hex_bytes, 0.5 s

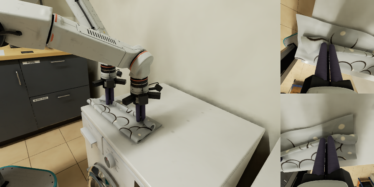R 23 374 531, 9 99 5, 97 -7 -22, 9. L -124 375 654, 1 100 1, 98 -1 -22, 9. Camera 406, 3 44 90, 100 -6 0

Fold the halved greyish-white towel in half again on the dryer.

7CE7F08438157EF81BF137E38078248207C382DF22
